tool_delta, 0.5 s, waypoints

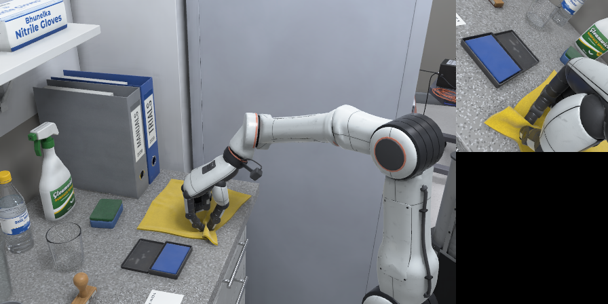R -62 787 1048, 1 100 -1, -100 1 -8, 0, tips 22 55 174, 24 77 175, 9 64 89, -14 60 80, -31 59 73. Camera 1717, 0 48 88, 100 0 0

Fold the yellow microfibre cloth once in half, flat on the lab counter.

R500508503t504532486i506470485m500500500r500501499l500500500
